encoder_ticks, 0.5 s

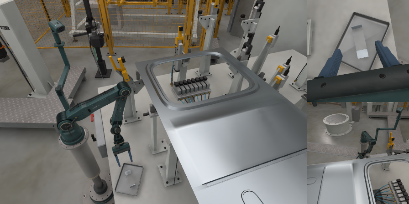R joints -6 69 137 45 -19 109, 267 -162 126, 7 -67 -74, -100 -10 0, 72. Camera 278 -788 1237, 21 69 -69, 95 -30 -1
1977,2830,3611,2563,1835,3285,72

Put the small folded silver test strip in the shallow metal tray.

1994,2754,3647,2511,1842,3228,72
